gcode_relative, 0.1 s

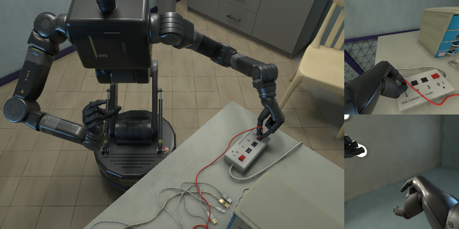R 401 39 243, 1 80 59, 28 -57 77, 28, tips 15 17 125, 15 77 125, 6 44 74, -10 40 66, -22 39 59. L 375 562 59, 38 -37 -85, -67 -74 2, 0, tips 16 -37 124, 17 -53 125, 6 -45 63, -10 -43 56, -22 -42 50. Camera 942 224 826, -65 1 -76, 1 100 0

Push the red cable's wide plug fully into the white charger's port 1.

T2 G91 G1 X-0.3 Y-0.7 Z-0.6
